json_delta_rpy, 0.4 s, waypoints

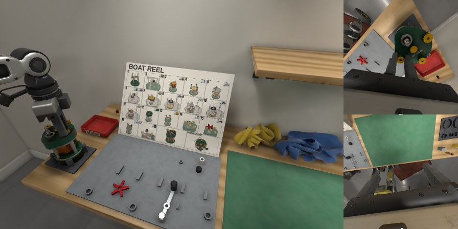R 370 -330 363, 0 0 -100, 0 -100 0, 110. L 436 436 142, 0 0 -100, 85 53 0, 19. Base. Head 13 36. Camera 125 20 482, 79 18 -58, 23 -97 0

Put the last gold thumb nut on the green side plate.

{"right": {"position": {"x": 0.4, "y": 0.2, "z": 0.1}}, "left": {"position": {"x": 2.3, "y": 1.0, "z": -4.9}, "rotation": {"roll": 0.0, "pitch": 0.1, "yaw": -38.8}, "grip": 0.00}, "base": {"forward": 0.5, "left": -0.1, "turn_left": 0.0}}
